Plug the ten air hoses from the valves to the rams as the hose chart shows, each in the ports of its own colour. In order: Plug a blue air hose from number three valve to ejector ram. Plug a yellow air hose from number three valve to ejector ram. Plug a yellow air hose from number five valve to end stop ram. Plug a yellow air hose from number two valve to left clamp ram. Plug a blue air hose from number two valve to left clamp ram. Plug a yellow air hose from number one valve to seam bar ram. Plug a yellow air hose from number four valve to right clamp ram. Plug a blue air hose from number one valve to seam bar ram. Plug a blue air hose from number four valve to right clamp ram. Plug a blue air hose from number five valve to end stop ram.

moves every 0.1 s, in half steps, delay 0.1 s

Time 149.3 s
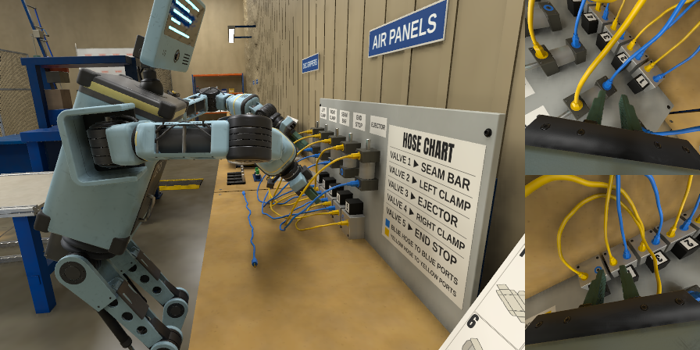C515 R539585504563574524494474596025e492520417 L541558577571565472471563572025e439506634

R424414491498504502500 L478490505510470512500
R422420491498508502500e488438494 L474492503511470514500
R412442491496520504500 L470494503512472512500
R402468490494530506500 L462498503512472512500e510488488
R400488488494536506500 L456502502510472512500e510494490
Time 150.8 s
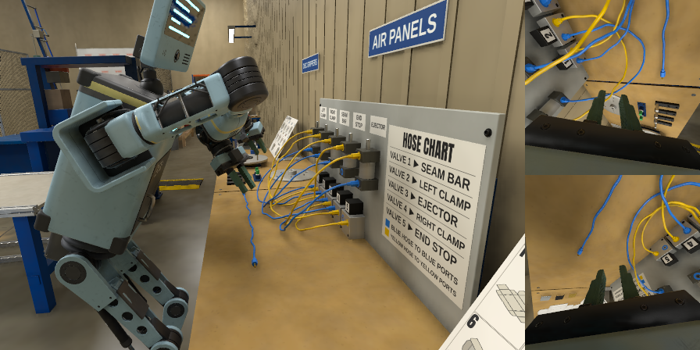C515 R487575480550579465569488572025e490498436 L493565580538583542409524535025e447498626

R488534442494538506500 L443562534509472514500
R490536442494538506500 L454570540511472514500
R494540442494540504500 L460574543510472512500
R498544444494540504500 L468578545510474512500e514538503
R500548446494538506500 L476580549510474512500
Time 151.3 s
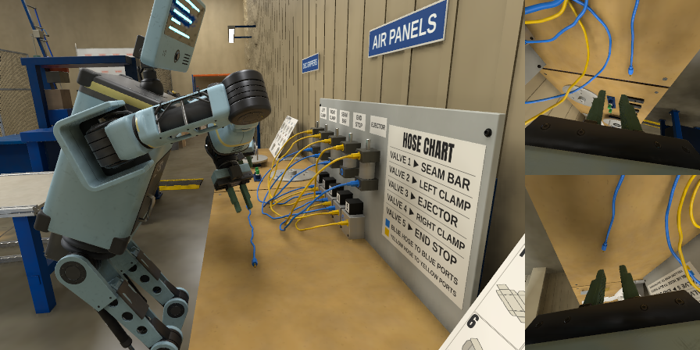C515 R485585464530579446590495543025e492507429 L479583590515581556401510511025e451507626

R510560446496536504500 L482580549510476510500
R518568449496536504500e503542468 L484574547508478510500
R524564459496528504500e501538480 L488560540506482508500
R523552471496520502500e501536484 L491542530506486506500
R515530485e500520492 L495520514
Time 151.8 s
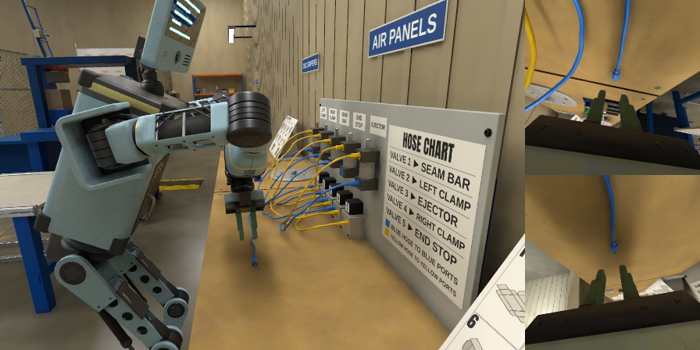C515 R489600451509577436599500513025e492517422 L475601602495577564400501491025e453517626

Re502508498 L496512504500498502500
R502496502
R500498502500500500500
hold
R502504500 L500502500
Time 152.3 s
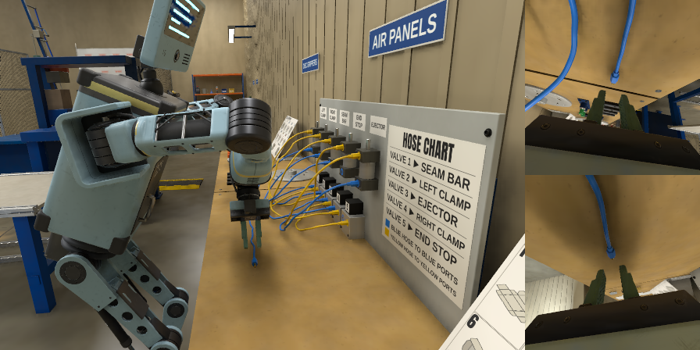C515 R490603450507576436599500510025e493518422 L474603603493577564401500489025e453518627

R504520500502506500500 L500520500500496500500
R504538500502510500500 L502538500500492500500
R502542498 L504544500e510538492
R500536498500502500500 L502538500e502540500
R500524500 L498526500e500528500
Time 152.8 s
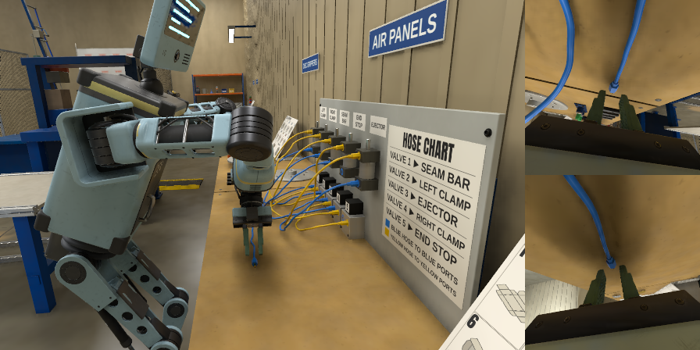C515 R491611450504577436600500506025e493524423 L475611603491577564401500486025e455525626

R500516500 L498514500e500514500
hold
L500502500
R500498502500500500475 L500500500500500500475
hold
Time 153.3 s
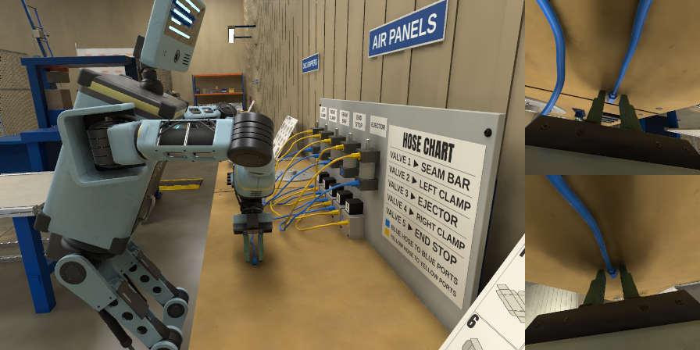C515 R491614450504577436600500506025e493526423 L475614603491577564401500486025e455527626

hold
hold
hold
hold
hold
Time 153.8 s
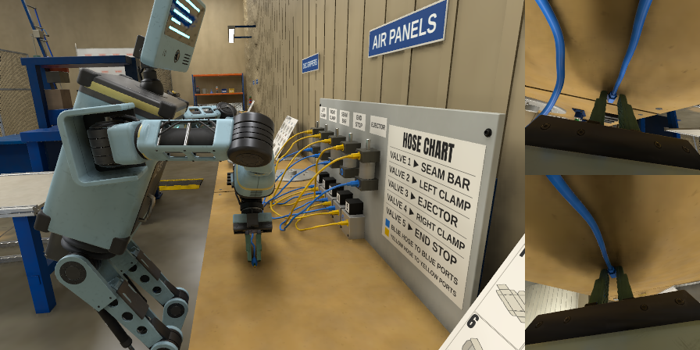C515 R491614450503577436600500506014e493526423 L475614603491577564401500486015e455527626

hold
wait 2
R502472506502494498500 L504464490498506498500
R506442510506488496500 L509428480498514496500
R509426514508482492500 L515408469496518496500
R513424517510478492500 L517404463496522496500
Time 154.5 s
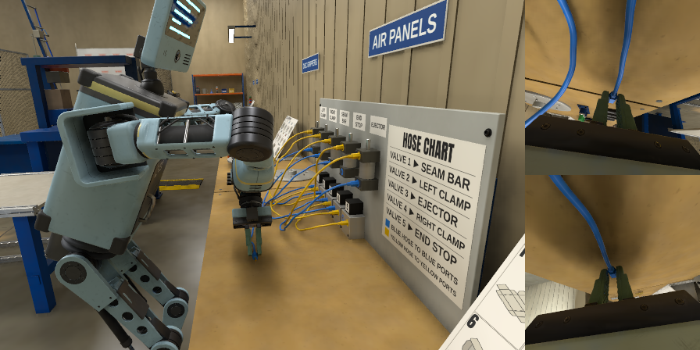C515 R492606452509578439599498512014e492518421 L476604600497578563400502493014e453520627

R519426519510474490500e485438483 L521404461494524494500e492442500
R521430519510474490500e485440479 L524406459494526494500e494442496
R519432517510474490500e479448475 L524410453494526494500e494444488
R519432515512474490500e475450467 L520416445494528492500
R520430513512472488500 L517426429494530492500
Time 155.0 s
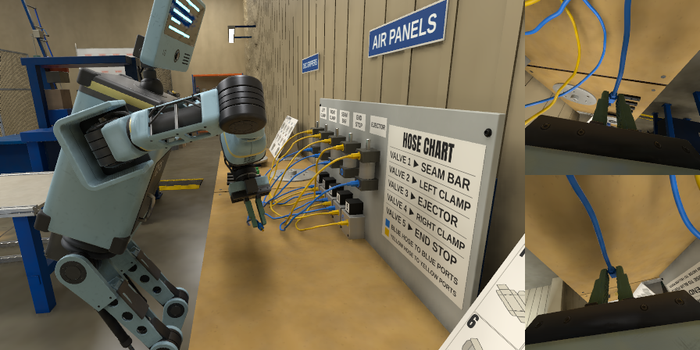C515 R497586456529582452593487534014e487503414 L482579588516580557402508516014e452505625

R517428515512472488500 L515436415492532492500
R517430517512474490500 L512450406492534492500
R519432519512474490500 L508464400492534492500
R521432519512472488500 L506478396492532492500e540474435
R519432517510472488500 L502486392492532492500e541474427
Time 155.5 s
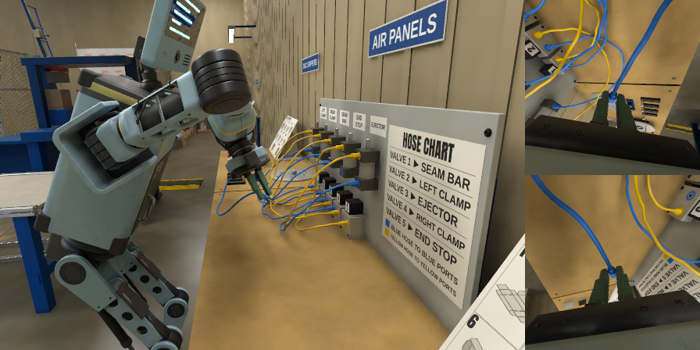C515 R502567461548583472580473554014e479493403 L485564564538581544412518544014e460496612

R517434519512472490500 L500490390492532492500
R517440523512474490500 L498494392492530492500
R519442525512474488500 L498494392492530492500
R521448525512472488500e471494467 L496496392492530492500
R523452525512472490500 L498498388492530492500
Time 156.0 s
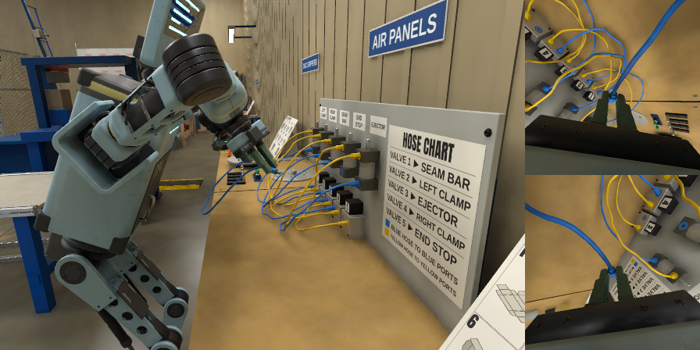C515 R507550467560580495560459569014e471490393 L485562534555580525430527566014e470494590

R525456525512474490500 L502498384492532492500e521498419
R527462529512474488500 L508502384492532492500e517502423
R529470533512472488500 L518508389492534492500e514510435
R533480535512472490500 L534522397492534492500e516526449
R537490535512472490500 L549534410492534492500e515534465
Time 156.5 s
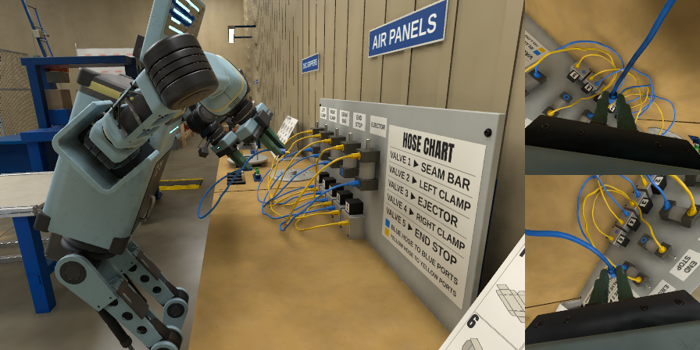C515 R514540475566573520537446576014e467493387 L488563504565576502455536581014e475496570

R541502536512472488500 L566548436492530492500e515542487
R543512532512474488500 L580558461492524494500e516550509
R547526528512474490500 L585564487494518496500e515550523
R551538522512472490500 L586566503496516496500
R554552512512476490500 L586566509496514496500
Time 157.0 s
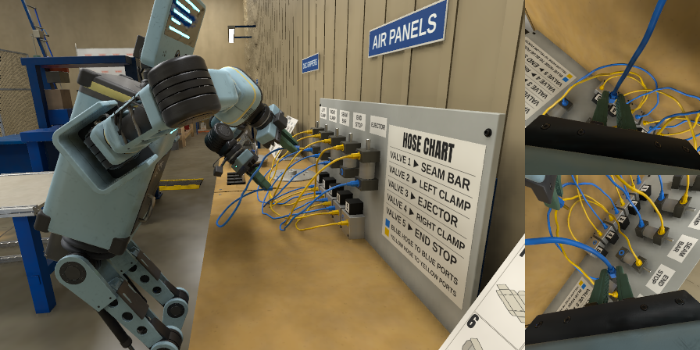C515 R525543484564563544512436576014e470504385 L507577491567572483476543587014e479508571

R556560506510480492500e512544496 L586566513496512496500
R556566510508482494500e520536509 L586566513498510496500
R555562518506486494500 L585564515498510496500
R553558538504490496500 L589562517498510498500
R546546554 L589558519498510498500
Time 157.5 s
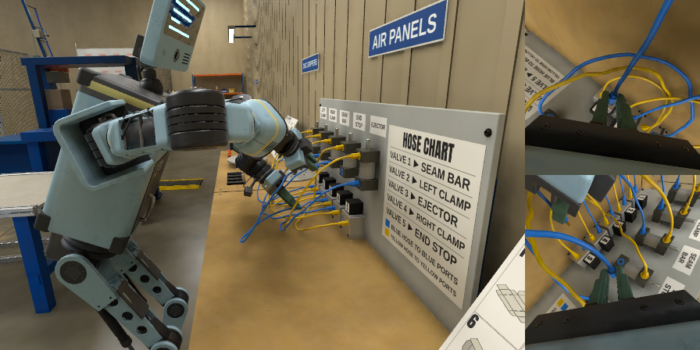C515 R541559487559555559495430571014e476514389 L529595493567569474487546588014e481522575

R530528555 L577540517498506498500
R514516545 L558524512
R505508532 L540512508
R503504524 L528508505
R503504518 L518506505500500500500e500498494
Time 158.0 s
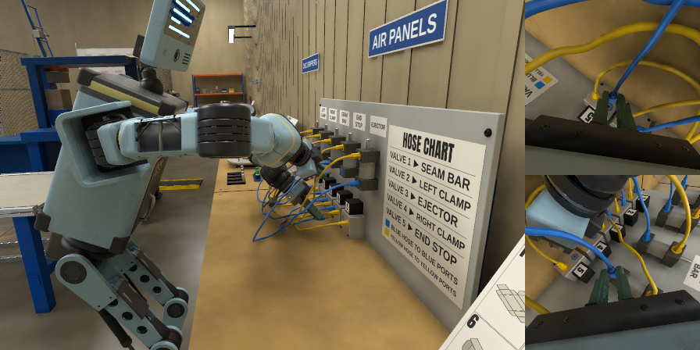C515 R546565499558555560494429570014e484518398 L546603495567568471491547588014e481528573

R503504514 L512504504
L508500502
hold
hold
hold
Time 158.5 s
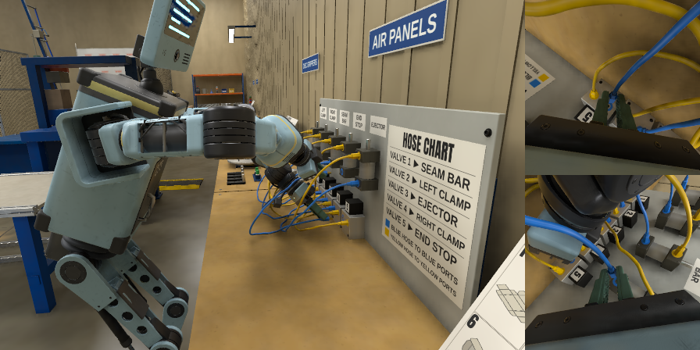C515 R547566502558555560494429570014e484519400 L548603496567568470491547588014e481527572

hold
hold
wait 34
R512500502 L512502502
R526500503500498498500 L526502503500502500500
R534500503e507488516 L532500503
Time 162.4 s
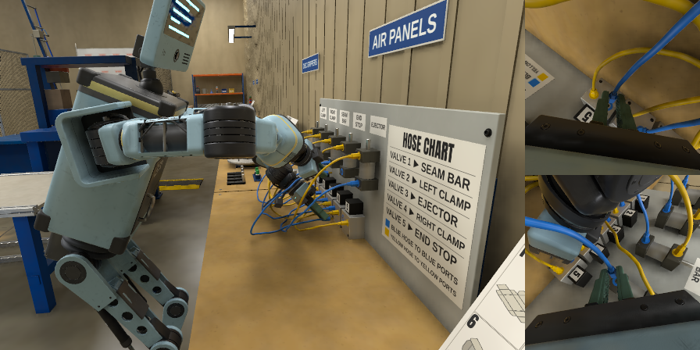C515 R549566502558554560493429570014e485518401 L551603496567568470492547588014e481528571

R534498501502498498500e507484518 L530498503500502498500
R526498501e505488514 L524498501
R520498501e504498508 L520500501
R518502501 L518502501
R516500503 L516500501
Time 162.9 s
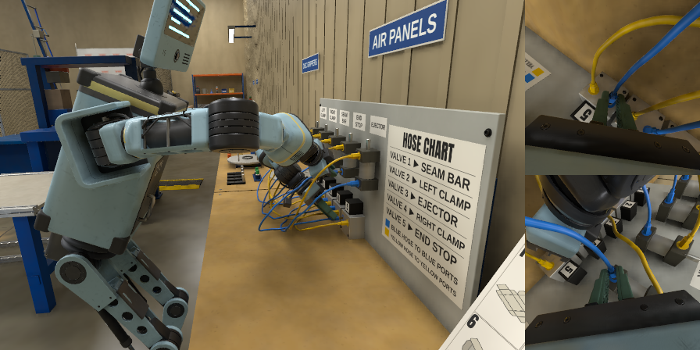C515 R556566503558553561492429570014e487516405 L557603497567568469493547588014e481528568

R510500502
L510500500
hold
R504500500
R504500500 L504500500
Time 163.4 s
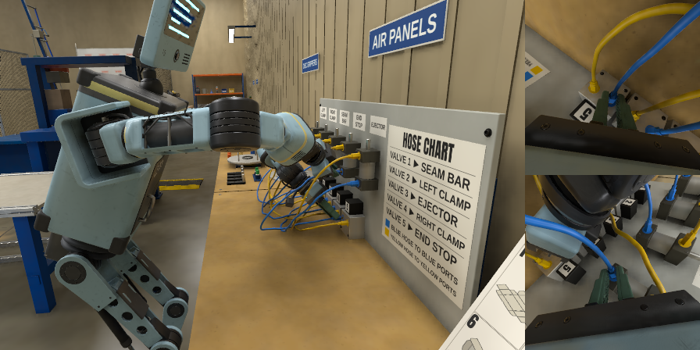C515 R557565503558553561492429570014e487516405 L558603497567568470493547588014e481528568

R510500500 L510500500
R518500503 L518498501
R522498503 L522500503
R524498503 L524500501
R526498503 L526500501
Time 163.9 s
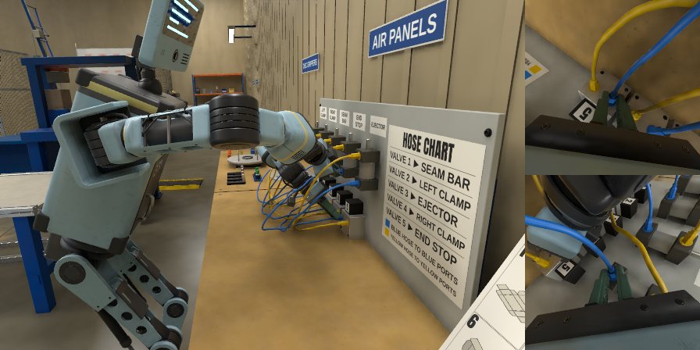C515 R559565503557554561492429570014e487514407 L560603497566568470493547588014e481528566

R522498503 L522500501
hold
hold
R510498500 L510500500
R502498500 L502502500
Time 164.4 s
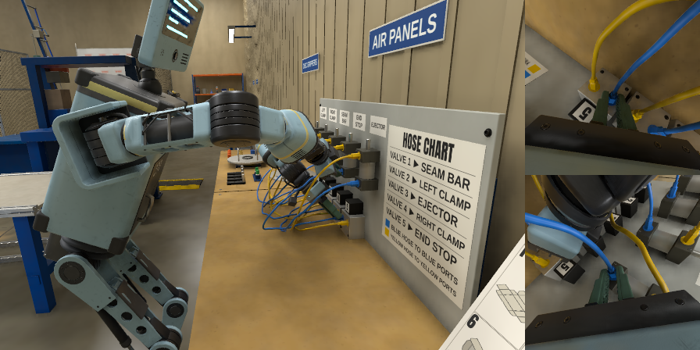C515 R559565503557554561492429570014e488514408 L560603497566569469493546588014e481528566

R500498500 L500502500
hold
hold
L498500500
L496500500
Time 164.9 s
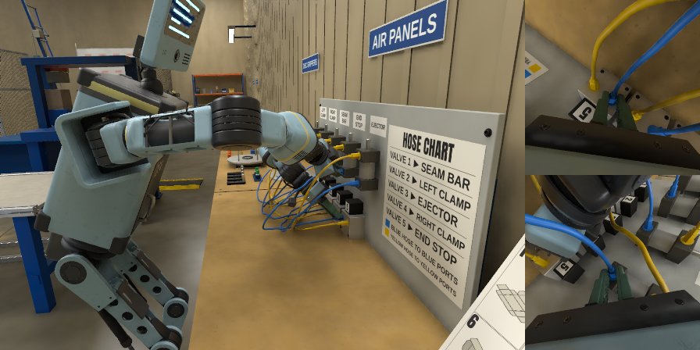C515 R559565503558554561492429570014e487515407 L560603497567568469493547588014e481529567

hold
hold
R502498500500500500514 L496500498500500500514
L498500500
R500496498 L498498502
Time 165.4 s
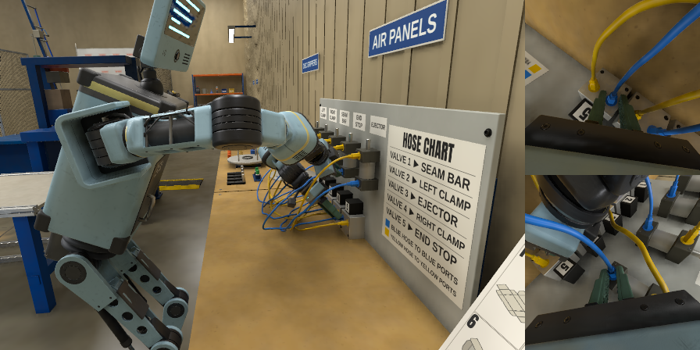C515 R559565503558554561492429570014e487515407 L560603497567567470493547588028e481529567

R496494494500500498500 L496494504
R485484483 L480480509
R471474471 L461462517e496460540
R455458464 L443446524e492444556
R443448460 L431434527e488436560
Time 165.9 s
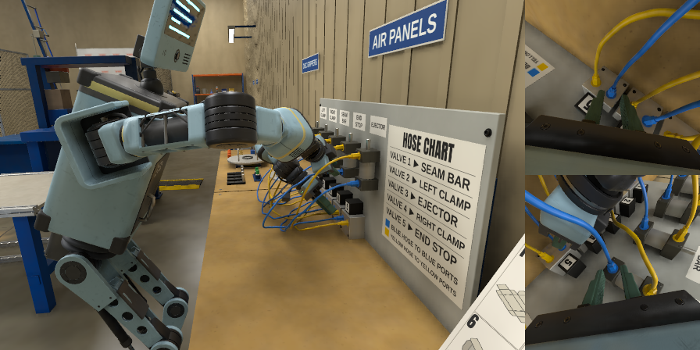C515 R554560497558553561491429570028e483512399 L552596500567567470493547588028e480521575

R435442462 L423428525500500502500
R431440465498500500500e454460452 L421424523
R429442471494500502500 L421424517504500502500
R429444473490500502500 L419424513506500502500
R425448475486500501500 L416424505508500502500
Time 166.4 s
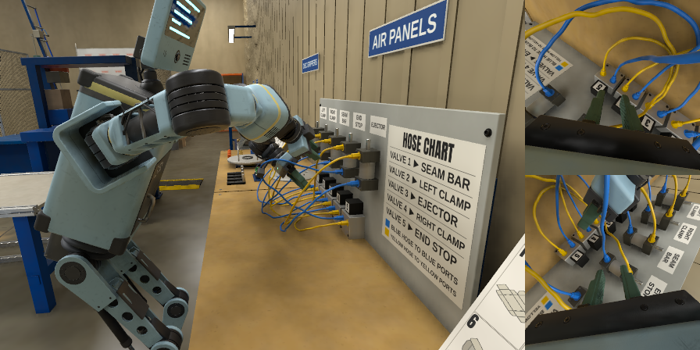C515 R536544488558555559491432572028e471502386 L532576507567569472491545589028e475504588

R419454475482500501500 L402428496508502502500e470424505
R411460471478498501500 L392430496510502502500e468422497
R415470469476498501500e471492477 L402444494512502504500e470432487
R435482472478500501500e483512477 L422462493512500504500
R453490476482500501500 L444474496510500504500
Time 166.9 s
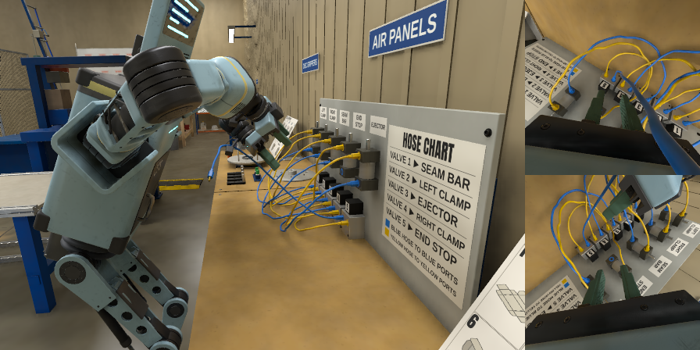C515 R515534480558566548491446584028e462498380 L507560505565573478491536593028e467486587

R472494487490500502500 L468484497
hold
hold
L502502500
hold
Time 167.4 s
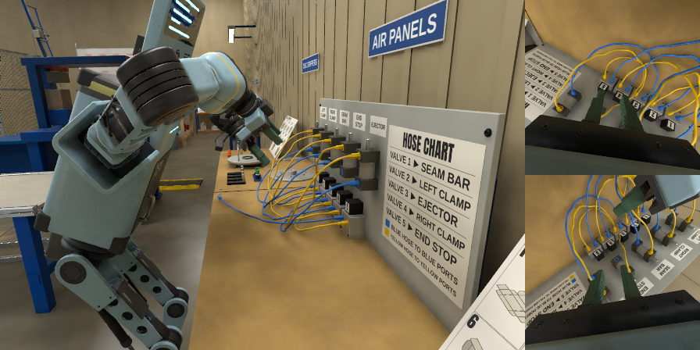C515 R511533479558568545492450586028e461497379 L503558505564574479491534594028e466483586

hold
hold
hold
R503500486498500502500e498514494 L494496512500488504500
R503500472494498502500e493524484 L485494525500474506500
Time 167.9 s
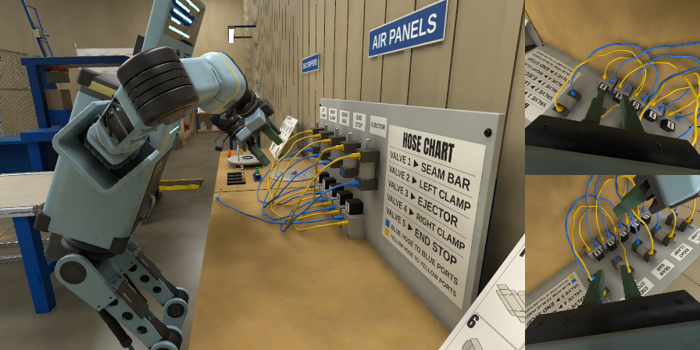C515 R511533478557569545492450586028e461498378 L502558506563575481488534593028e465483586

R503500466494498502500e489524482 L479492531502468508500
R505502466494500502500e485514481 L477494533502466510500
R505502464492500502500 L477494533502464510500
R506500460492498502500 L477496533500464510500
R506500456492498502500 L477498533500464510500
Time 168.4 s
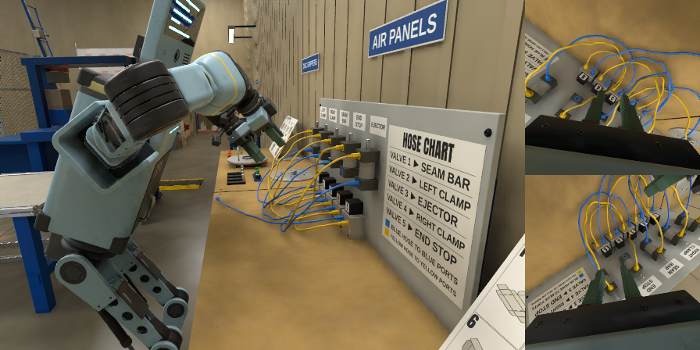C515 R513534468556572541491456589028e456503373 L496556515560580501456532584028e463479584

R508500454492500504500 L477502531502464510500e504504496
R508500454492500504500 L477506531502464510500e512518500
R508504456490500502500 L477510533502464512500
R508502456490498502500 L477512533502464510500
R506500454492498502500 L477514529502464510500
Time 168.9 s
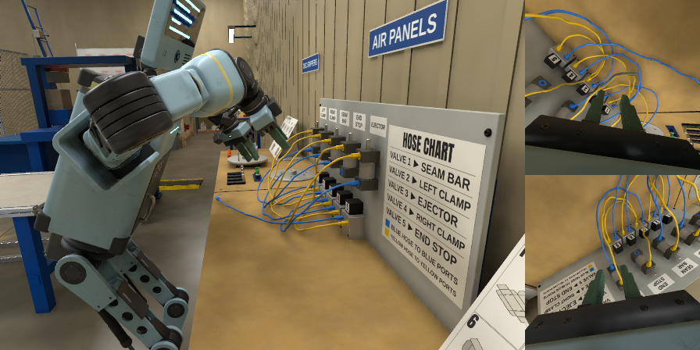C515 R515534456554577535491463593028e451507369 L490558524548585520428525564028e465481583

R506500452492500502500 L477518527500464510500
R506500454492500502500 L477520527500464510500
R506500456492498504500 L477522527502464510500
R506500456492498504500 L477522527502464510500
R506502454490500502500 L477522527500464510500
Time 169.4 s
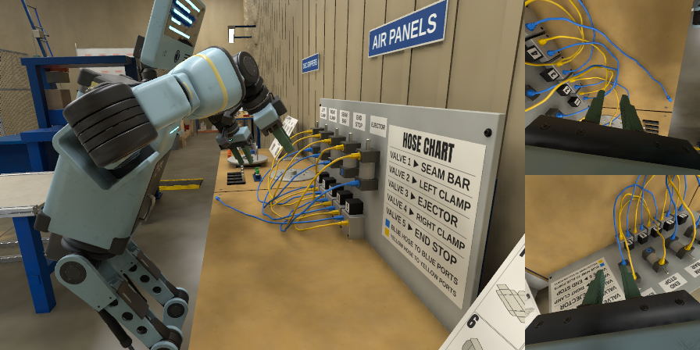C515 R516534443551580531491470595028e446510365 L483563531531589534409518536028e467483583

R506502456490500502500 L475524529500464510500e504508506
R508502458492500502500 L473524527500464510500
R508502458492500504500 L473524525502464510500
R506502460492500504500 L475524525502464512500
R503500464494498502500 L475522525500464510500
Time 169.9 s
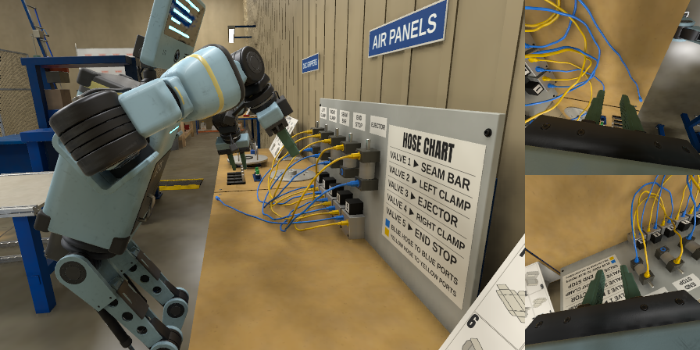C515 R518534432549584524491477597028e443513363 L476570538509591541400508503028e468487585

R503500470494498500500 L475520525500464510500
R503500474494500502500 L477520521500468510500
R505500474494500502500 L481518517502472508500
R505500476 L485514515502478506500
R503500484498500500500 L492508508500486504500
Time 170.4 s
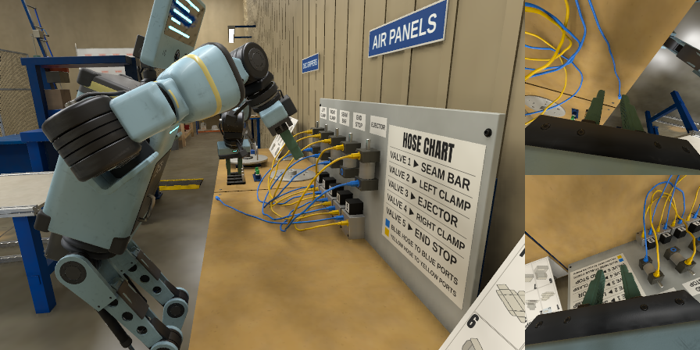C515 R519534424548585521490482598028e441514362 L471575544490591541403501475028e469491590

R500500494 L496502502
hold
hold
L489516526500500500497e493500516
L478534551502500500507
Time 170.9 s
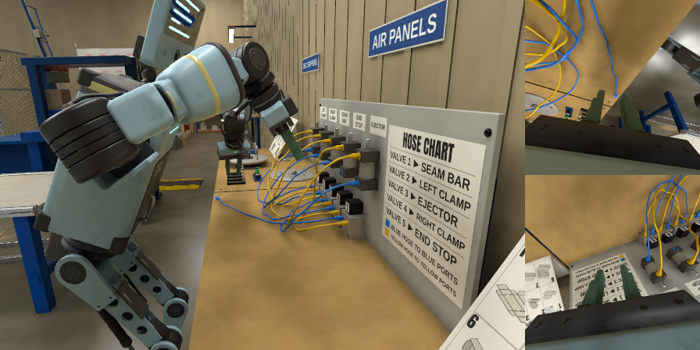C515 R519534423548585520490482598028e440514362 L469576546488591541404500473025e468492592

L470544565504498500500
L465548569504494502500
L461550573508490504500
L459550575514488507500
L459550575518484507500e496556548
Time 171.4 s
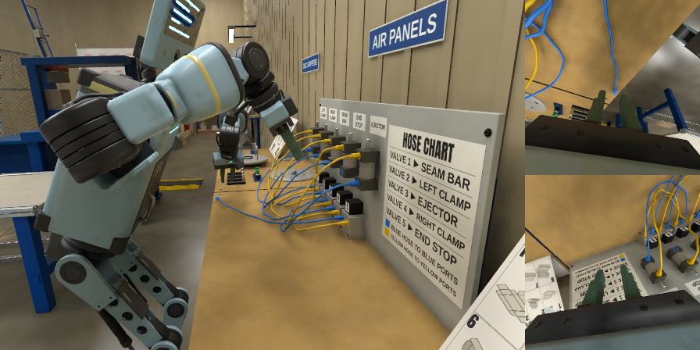C515 R519534424549585520490482598028e440514362 L459589565483587546406499466025e466499604

L461548575518482507500e492578558
L459550577518482507500e484572555
L459548573516484507500e476570553
L468538557514488505500e476554547
L478528543510492502500
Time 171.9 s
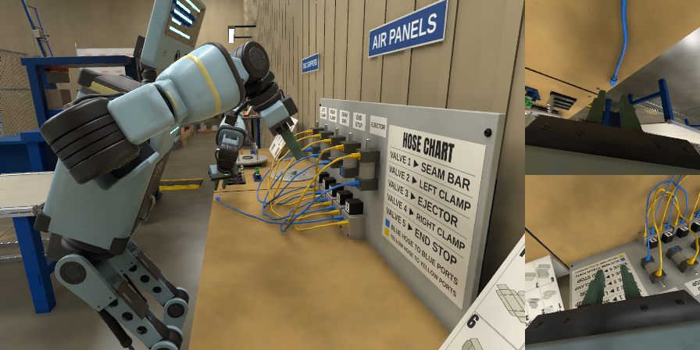C515 R519534424549585520490482598028e440514362 L449602584470578555412500452025e461517618

L489516524506496502500
hold
hold
hold
L498518504e498522504
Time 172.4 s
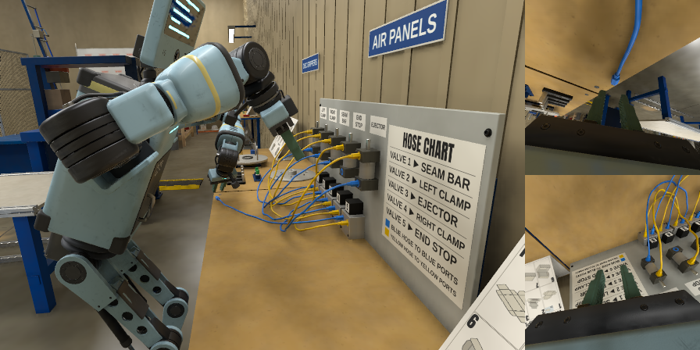C515 R519534424548585520490482598028e440514362 L447604587468577556413500451025e460519620

L496536506500502500500e493544514
L496542506
L500536502
L502526500
L500516498
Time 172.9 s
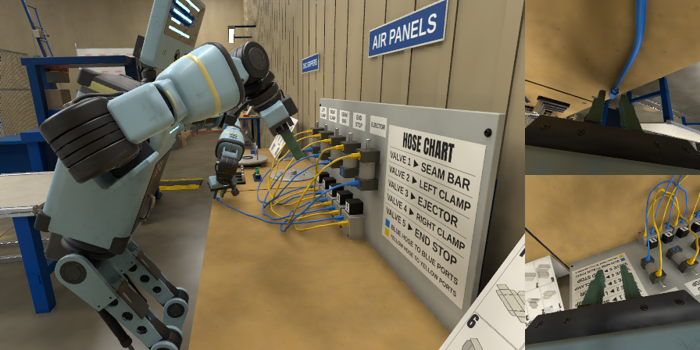C515 R519534424549585520490482598028e440514362 L447613588469576556413500451025e460528620

hold
hold
L500500500500500500475
hold
hold
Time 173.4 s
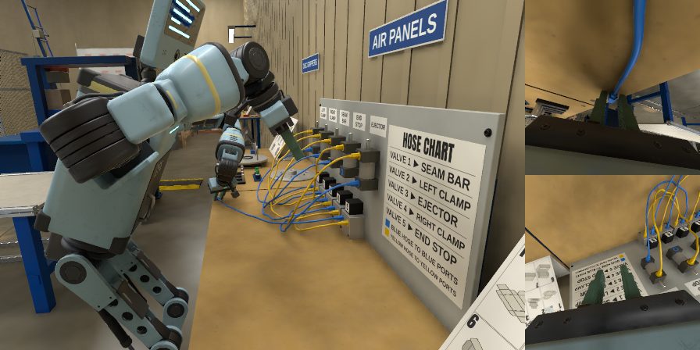C515 R519534424549585520490482598028e440514362 L447614587469576556413500451014e460528620

hold
hold
hold
L511468484500504500500
L521436469498508500500
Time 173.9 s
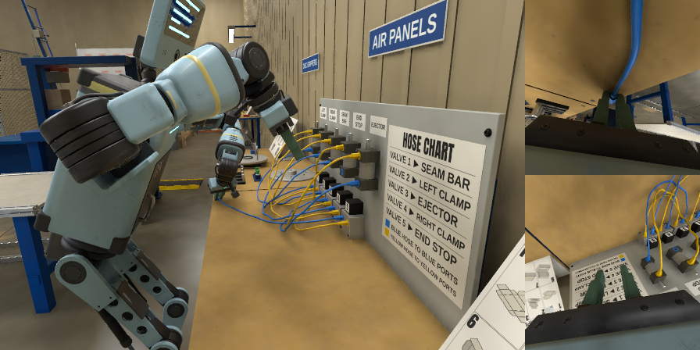C515 R519534424548585520490482598028e440514362 L448611586469576557412500452013e461527619

L531424463498518500500
L535426465498528500500
L537432465496532500500
L537440467496536500500e515450469
L539444467496538500500
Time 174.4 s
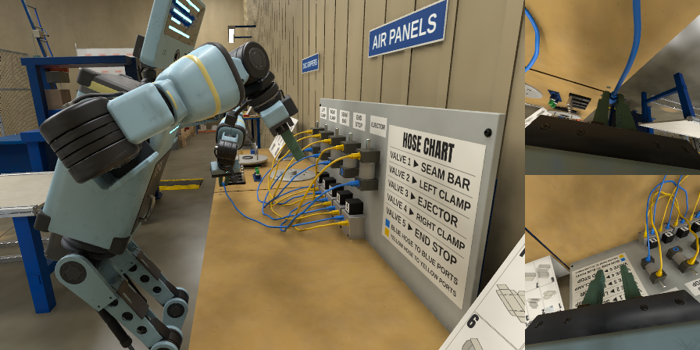C515 R519534424548585520490482598028e440514362 L457592577484579560403499476013e465514613

L539442467496538500500
L537442465496536500500e503448472
L537444465496536500500e499432464
L537444465496538500500e493434472
L533448469496536500500e489452486
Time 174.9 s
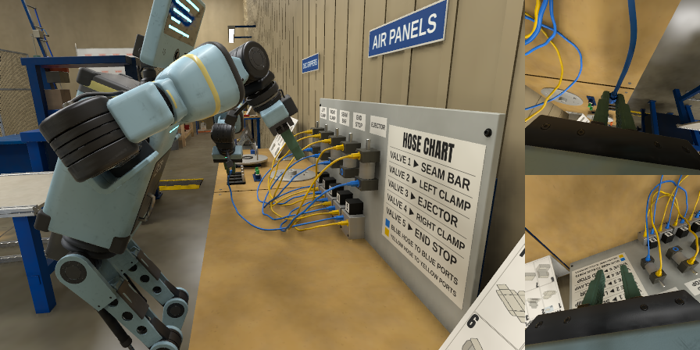C515 R519535424548585520490482598028e440514362 L467577568506581559401499511013e466499605

L529454473496530498500
L525464481498522498500
L514480491498512500500
hold
hold
